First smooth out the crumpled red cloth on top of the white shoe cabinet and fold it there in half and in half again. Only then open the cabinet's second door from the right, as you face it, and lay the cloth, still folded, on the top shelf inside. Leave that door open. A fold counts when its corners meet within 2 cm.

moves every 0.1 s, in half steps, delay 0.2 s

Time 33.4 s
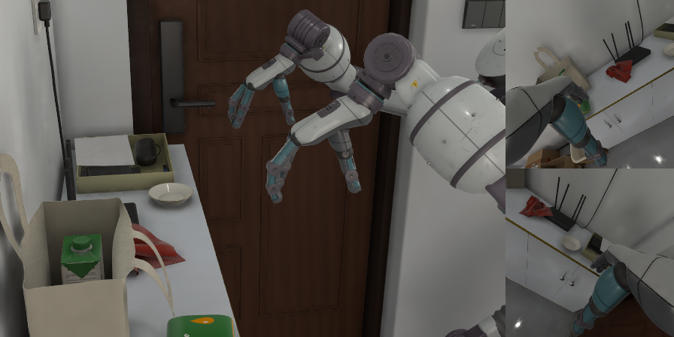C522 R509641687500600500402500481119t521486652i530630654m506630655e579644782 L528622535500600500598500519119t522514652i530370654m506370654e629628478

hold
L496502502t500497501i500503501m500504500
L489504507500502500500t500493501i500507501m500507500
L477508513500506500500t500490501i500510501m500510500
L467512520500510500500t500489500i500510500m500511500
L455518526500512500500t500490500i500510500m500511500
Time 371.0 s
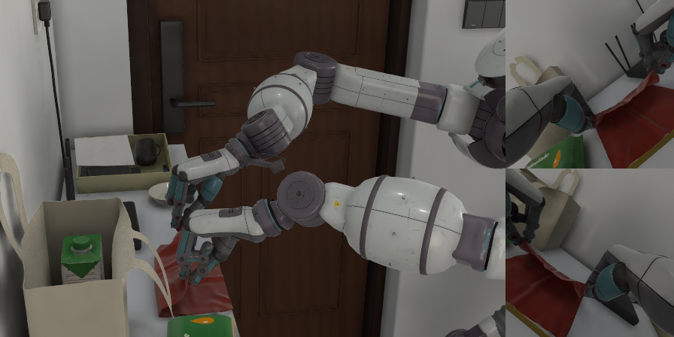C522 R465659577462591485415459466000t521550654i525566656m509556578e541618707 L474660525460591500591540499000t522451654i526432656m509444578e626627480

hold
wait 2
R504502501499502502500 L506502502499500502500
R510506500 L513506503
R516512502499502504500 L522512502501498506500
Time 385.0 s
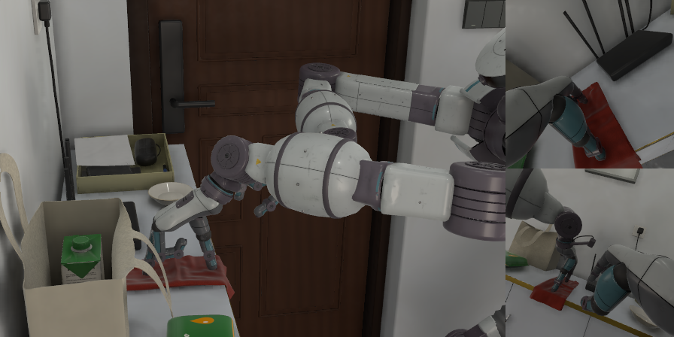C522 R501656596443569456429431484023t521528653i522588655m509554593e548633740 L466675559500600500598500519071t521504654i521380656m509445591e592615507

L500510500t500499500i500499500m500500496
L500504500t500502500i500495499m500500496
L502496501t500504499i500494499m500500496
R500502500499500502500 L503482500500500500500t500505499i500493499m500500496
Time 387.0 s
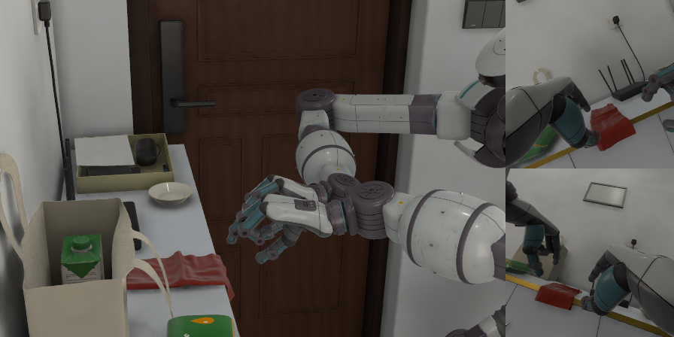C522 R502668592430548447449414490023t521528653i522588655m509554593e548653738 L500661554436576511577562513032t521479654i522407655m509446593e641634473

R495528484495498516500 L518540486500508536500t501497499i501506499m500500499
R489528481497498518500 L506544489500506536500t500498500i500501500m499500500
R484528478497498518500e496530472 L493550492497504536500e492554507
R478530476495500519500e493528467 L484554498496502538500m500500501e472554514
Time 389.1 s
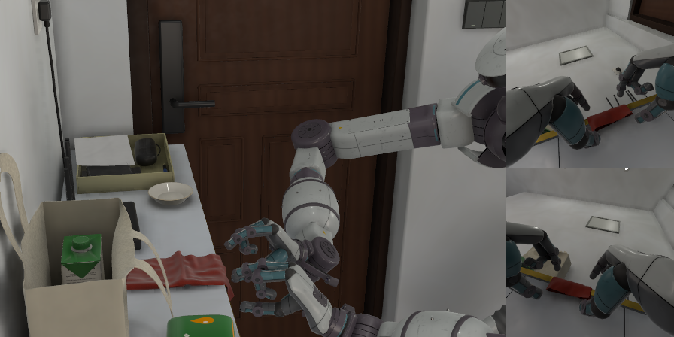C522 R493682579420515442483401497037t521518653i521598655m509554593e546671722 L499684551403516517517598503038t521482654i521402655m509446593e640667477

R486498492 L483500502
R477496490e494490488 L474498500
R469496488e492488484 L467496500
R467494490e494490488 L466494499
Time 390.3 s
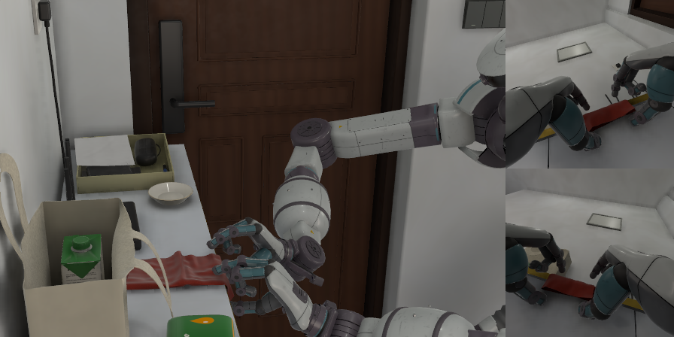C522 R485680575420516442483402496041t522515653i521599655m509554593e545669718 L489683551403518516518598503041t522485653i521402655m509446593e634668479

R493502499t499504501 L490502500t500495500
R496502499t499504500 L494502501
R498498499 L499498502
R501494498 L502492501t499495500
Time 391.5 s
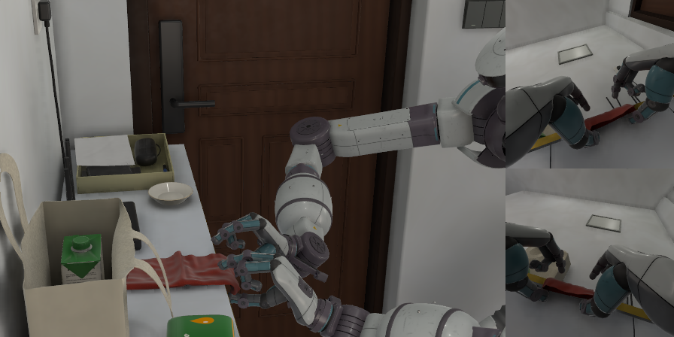C522 R487677575420516442483401497032t521522653i522595655m509554593e545668719 L492680552403516516517598503031t521477653i522406655m509446593e635666478

R509500502t500510500i501489500 L510500503t500489500i501507500
R506498502t501500500i500497500 L509498502t500497500i501507500
R506498502t500498500i500499500 L507496501t500497500
R507498501t500501500i500497500 L506496502t500498499i500505499m500500499
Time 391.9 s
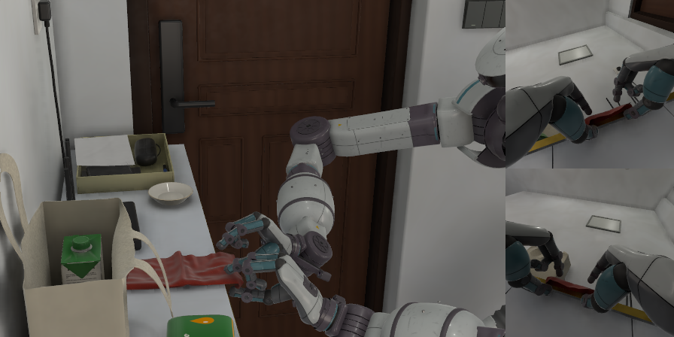C522 R489677576420516442483401497013t521534653i523582655m509554593e545668720 L494679552403516516517598503012t521465654i523418655m509446593e637666478

R506498499t500504500 L506496502t500500499i500501500m500500499
R504498501t500505500 L507496501t500499500m500499500
Rt500504499i501495499 L506494499t500499500i500499500m500500501
R503498502t499500500i500499500 L503494500
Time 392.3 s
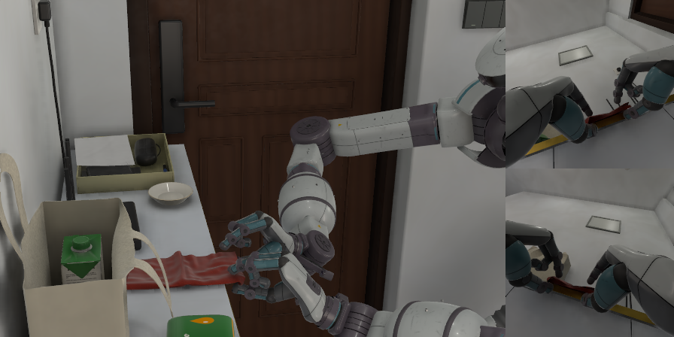C522 R490677576420516442483401497012t522535653i523579655m509554593e545668720 L496679552403516516517598503009t521464653i523422655m509446592e638666477

Rt500501500i500501500 L502496501t500499500
R503498500 L502496501
Ri500501500 L503496500
L503496500
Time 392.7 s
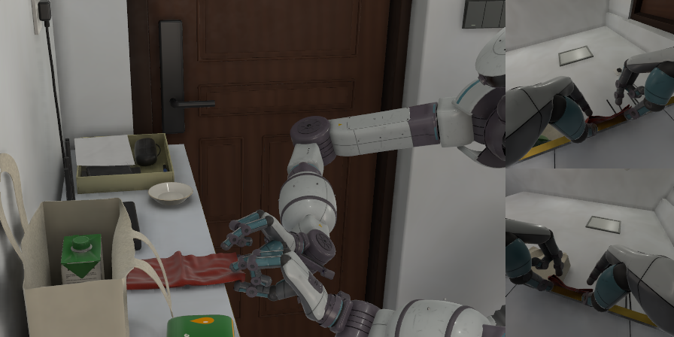C522 R491676576420516442483401497009t521536653i523577655m509554593e545668721 L496678552403516516517598503008t522462653i523422655m509446593e639665477

L502496501
R502498501 L502498501
hold
R500500500
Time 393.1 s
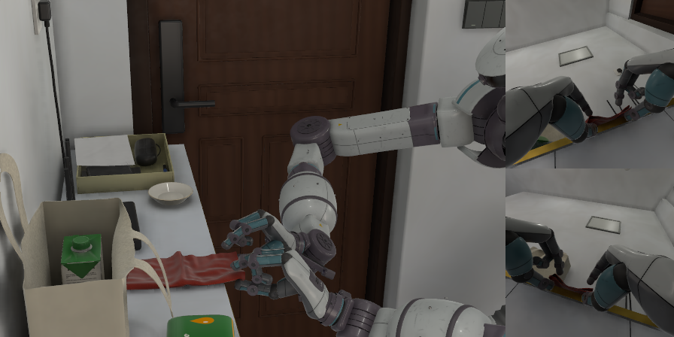C522 R491676576420516442483401497009t522537653i524578655m509554593e545668721 L497677553403516516517598503008t522462653i523422655m509446593e639665477

hold
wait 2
Rt500502500i500497500 L497498500t500498500i500502500
Rt500505500i501495500 L496498499t500496500i500504500
L496500499t500496500
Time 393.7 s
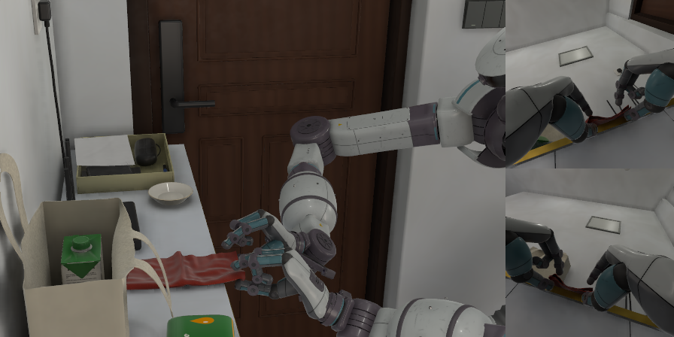C522 R491676576420516442483401497009t522537653i524578655m509554593e545668721 L497677553403516516517598503008t522462653i523422655m509446593e639665477

Rt500504500i501495500 L496502499t500496500i501505500
Rt500504500i500495500 Lt500496500i501505500
Rt500504500i500495500 Lt500496500
Rt499504500i500495500 Lt499496500i500505500
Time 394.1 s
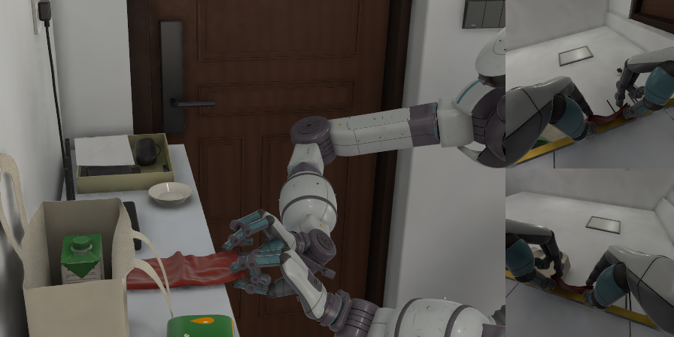C522 R491676576420516442483401497000t522542653i525573655m509554593e545668721 L496677552403516516517598503001t522458653i524427655m509446593e639665477

Rt500504500i501495500 Lt499496500i500504500
Rt500504500i501495500 Lt500496500i501505500
Rt500505500i501494499 Lt500496500i501505500
Rt500506499i501494498 Lt500495500i501506499
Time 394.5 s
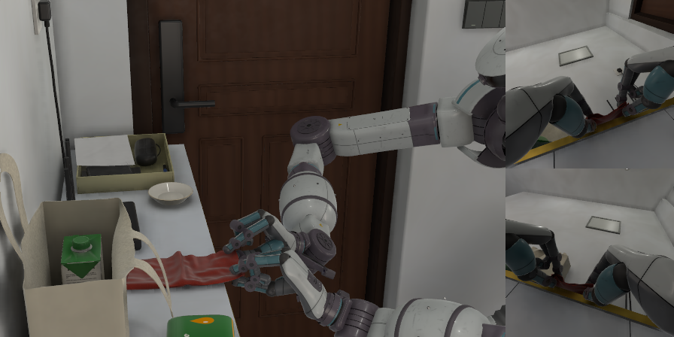C522 R491676576420516442483401497000t521546654i525567656m509554593e545668721 L496677552403516516517598503000t521453653i524432655m509446593e639665477

Rt500504499i500497499 Lt500494499i500507498
Rt500510497i501490497m500500499 Lt501495498i501505498m500500499
Rt501516495i502483495m500500496 Lt501487496i502513496m500500497
Rt502521493i504478492 Lt502481493i503519493m500501496
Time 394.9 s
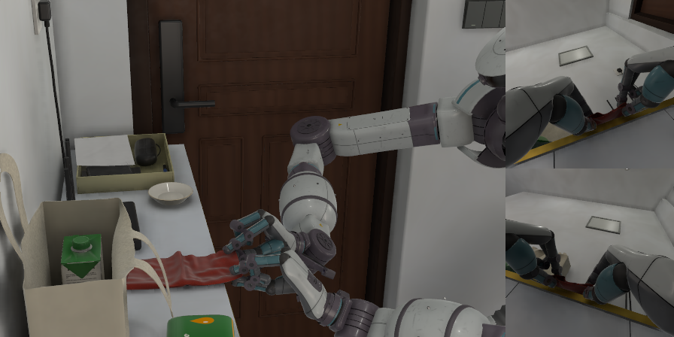C522 R491676576420516442483401497000t521547654i525568656m509554593e545668721 L496677552403516516517598503000t521453654i525433656m509446593e639665477

Rm500500496 Lt502479493i503522492m500501496
Rm500500496 Li504521492m500500496
Rt501522492m500500496 Lm500500496
Rm500500496 Lm500500496
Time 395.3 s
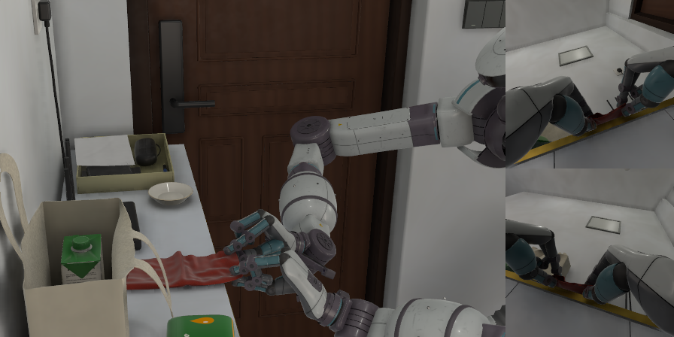C522 R491676576420516442483401497000t522547654i527566656m509554588e545668721 L496677552403516516517598503000t521453654i525434656m509447589e639665477

Rm500500496 Lm500500496
Rm500500496 Lm500500496
R500498500501500498500m500500496 L500498500m500500496
R501494498501500496500m500501497 L500494500501500496500m500500497
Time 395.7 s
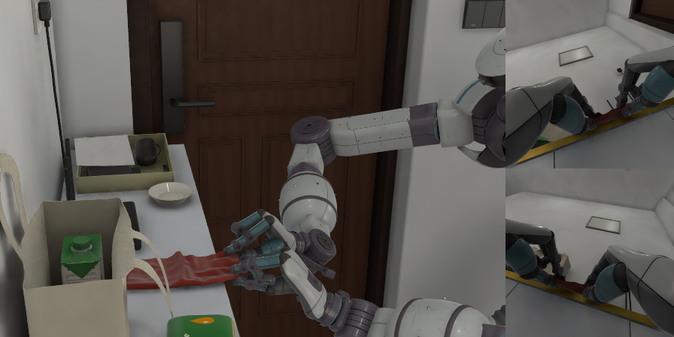C522 R491676576420516442483401497000t523547654i527565656m509554583e545668721 L496677552403516516517598503000t522452654i529434656m509446584e639665477

R501488498502500491500m500501498e496482505 L500488500501500488500m500499497
R500478500503500482500e495472509 L498478499502502481500
R497468500504500475500m500501499e496464512 L498470499504502475500m500498498
R496464499504500468500e494454511 L496462499505500471500
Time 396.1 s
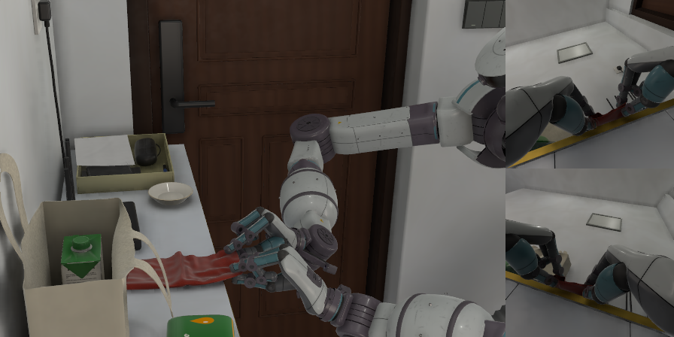C522 R491675576421519442480402496000t523547654i527565656m509555579e545666721 L496676552403520516521598504000t522452654i529434656m509446580e640664476

R492460501507502465500e493444512 L491462498506500466500
R487462500508500463500e494442508 L486462499505500464500
R483462499505500464500e495438506 L484462498505500464500
R480464497505500464500e494436501 L481462498507500462500
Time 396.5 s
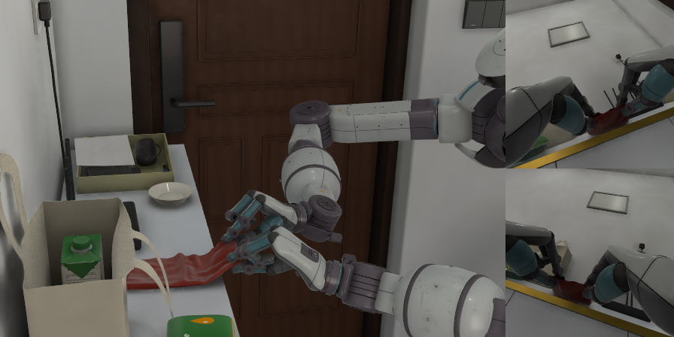C522 R490668576428541444456411492000t523547654i527566656m509556578e543657723 L494669552411542518544590508000t522452654i529434656m509444578e642655474

R478464496508500463500e495432496 L478466496507500462500
R472468496508500463500e496432495 L474468495505500461500
R470468497507500462500e497432490 L471468495505500461500
R468474496507500462500e498432486 L468472496507500462500
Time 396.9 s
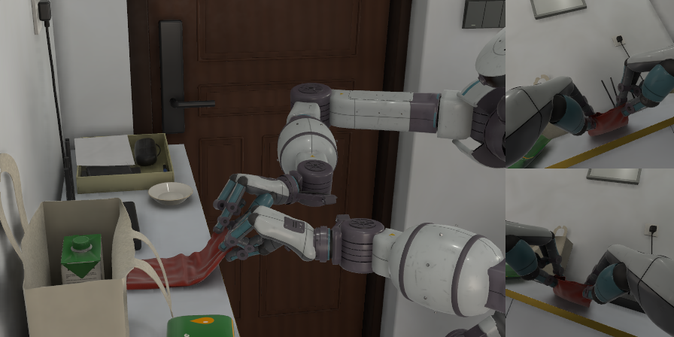C522 R487662576440559446436424488000t522547654i527566656m509556578e542644724 L491663552423561521564576512000t521452654i529434656m509444578e639642474

R464472495508500463500e499432482 L465474493507498462500
R458474495508500463500e500434474 L461476492507498462500
R456480494507500462500e501440473 L456478491505500464500e472446519
R452482493505500464500e500446464 L451480492505500464500e449422544
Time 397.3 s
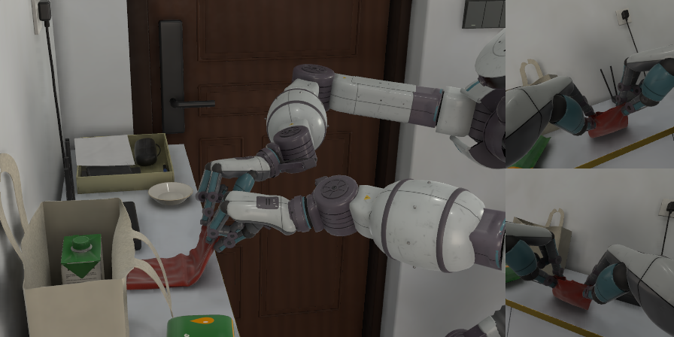C522 R479656574461577450416448484000t522547654i527566656m509556578e542629721 L484657550445580525584552515000t521452654i529434656m509444578e632623477

R446490491507500465500e499458459 L446492491504498462500e437428552
R441496492506500469500e495476451 L441490492504498468500e436458549
R438500492505502474500 L439504493504500472500
R445510490503502480500 L443508492503500480500
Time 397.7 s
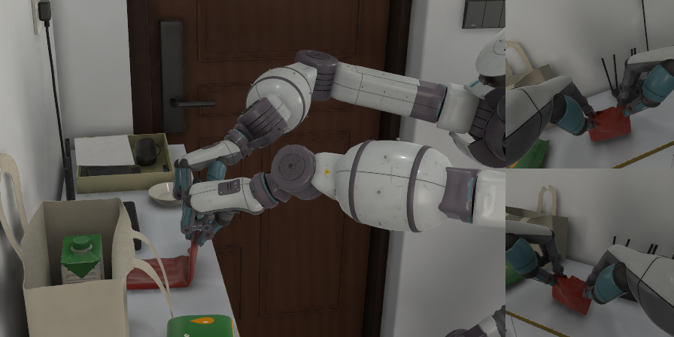C522 R469653573483587454406472482000t522547654i527566656m509556578e542618714 L474654548468590528594528517000t521452654i529434656m509444578e621608486

R453514492501500488500 L454512494503500487500
R467512497501500496500e497504475 L468510496
R480506500500502497500 L481508498500498497500
L492500497500498500500
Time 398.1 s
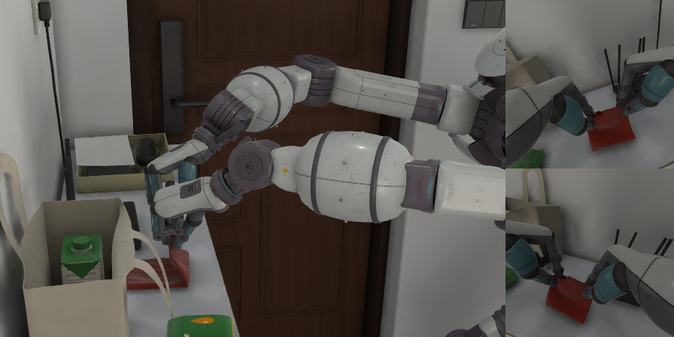C522 R458655571495590456403486481000t522547654i527566656m509556578e540619704 L463656547481593531597514517000t520451654i529434656m509444578e608607495

hold
L500500500
hold
hold
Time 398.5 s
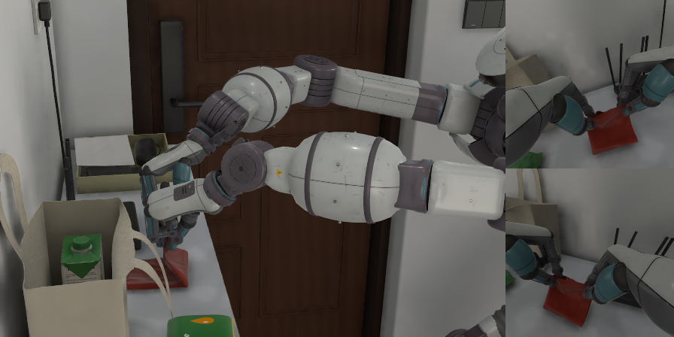C522 R457656571496590456403486482000t522547654i527566656m509556578e540619702 L461656546481593531597514518000t520451654i529434656m509444578e605608497

R500500500 L500500500
hold
R498502499 L498502499
R496506499 L494506501
R490510500503500500500 L488510499
R481516498506500499500 L480516497501500498500
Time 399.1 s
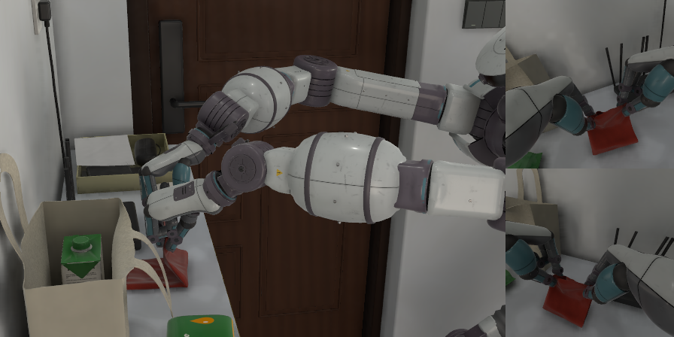C522 R456656571495590456403486482000t522547654i527566656m509556578e540619702 L461656546481593531597514518000t520451654i529434656m509444578e605608497

R475522496 L471522495502500497500
R472530496504500498500 L466530494e472516519
R470532497504500498500 L465534496501500498500e470514522
R472532496506500499500 L470530497
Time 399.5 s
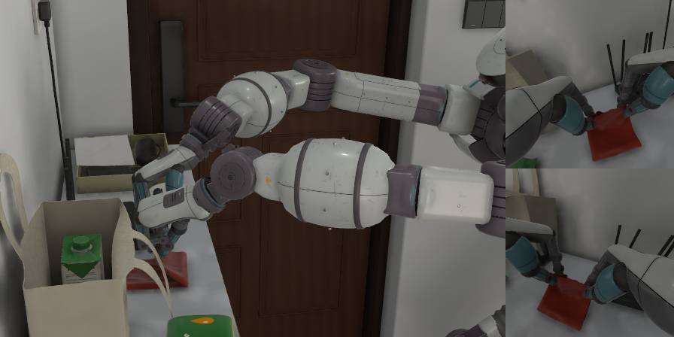C522 R452660570496591459402487482000t522547654i527566656m509556578e540620698 L456660546483593532598512518000t520451654i529434656m509444578e601611499

R477528497 L474530495501500498500
R482524497e498508483 L480526497
R486524499 L484524498
R489520501500500500500 L487520500
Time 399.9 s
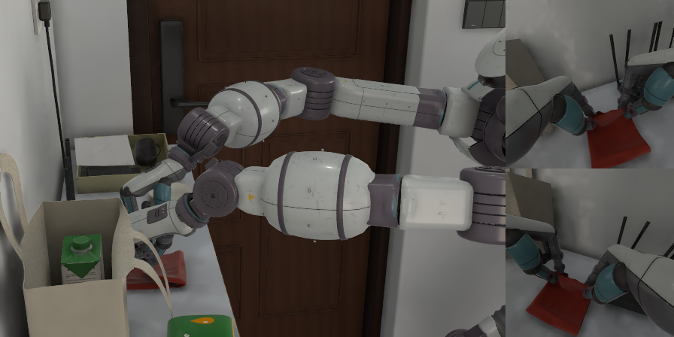C522 R447667569497592461402489481000t522547654i527566656m509556578e539624693 L450667545484593533598510518000t520451654i529434656m509444578e596615503

R493518499 L492516501
R496510499 L494512501
R498506499
L500502500
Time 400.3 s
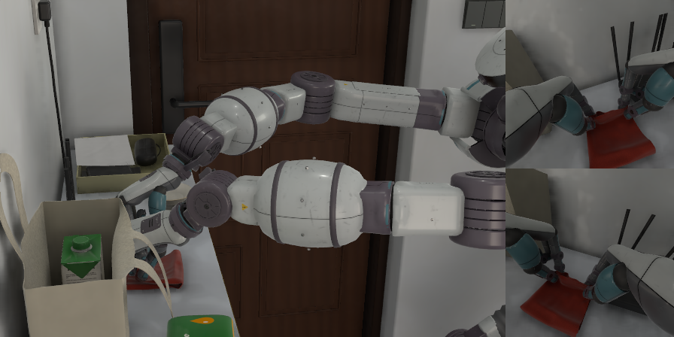C522 R444671569497592461402489481000t522547654i527566656m509556578e539627691 L447671545484593533598511518000t520451654i529434656m509444578e593617505

R500500500
hold
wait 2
Rt501521493 Lt503481493i499520492m500500501
Rt500512496i499490496m500499504 L498498499t502490496i498512495m500501504
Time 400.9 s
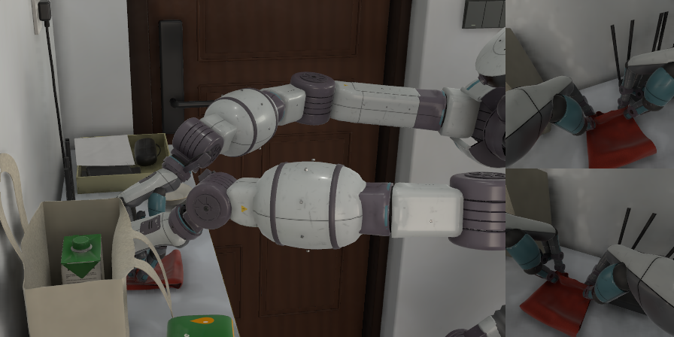C522 R444671569497592461402489481000t522547654i527566656m509556578e539627690 L447672545484593533598511518000t520451654i529434656m509444578e593618505

R498498499t500496498i497507499m500500507 Lt502506499i497494499m500501507
Rt500486499i496518500m500499512 Lt503515500i497484499m500501511
Rt501484500i497520500m500500508 Lt503517500i496482499m500500508
Ri498513500m500500504 Li497486500m500500507
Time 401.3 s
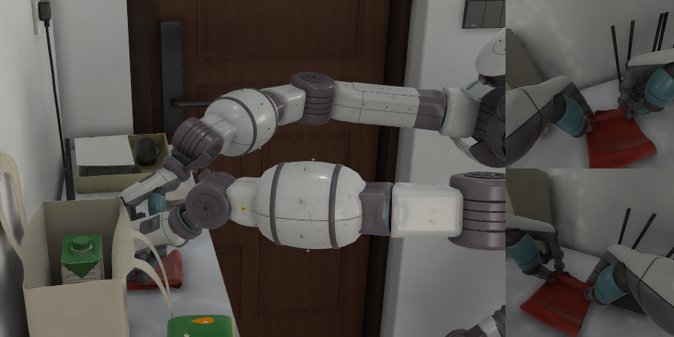C522 R444671569497592461402489481000t521547653i525569655m509555584e539627690 L447672545484593533598511518000t520454653i526432655m509445584e593618505

Rt500495500i500503499m500500503 Lt500504500i499495500m500500503
Rm500500502 Lm500500502
Ri500499500 Lm500500501
R497500500t499500500m500499501 L497500500
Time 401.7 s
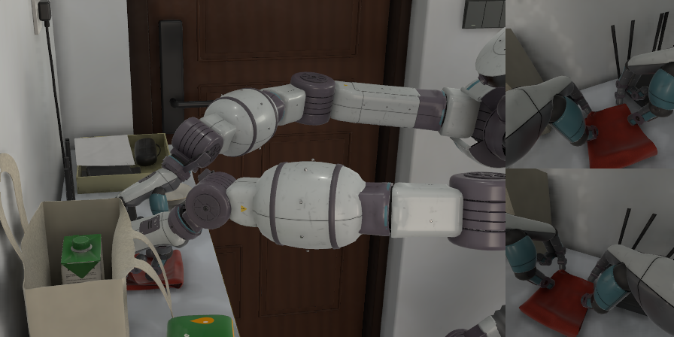C522 R444671569497592461402489481017t522532653i523584655m509555591e539627690 L447672545484593533598511518017t521468653i523416655m509445592e593618505

R496498499 L496498499
R496498499 L494498498
R496498499 L494498498t500497500i500502500
R493498499 L494498501t501494499i501506499m500500497
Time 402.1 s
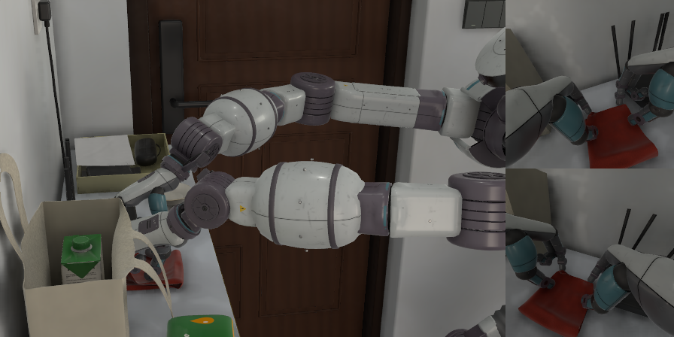C522 R444671569497592461402489481017t521532653i523584655m509554593e539627690 L446672544484593533598511518017t521468653i523416655m509445593e592618506

R493498499 L494498501t501491498i501508498m500501496
R494498501 L496498499t500502500i500499500m500500501
R496496499 L494496498
R493492499 L493492499
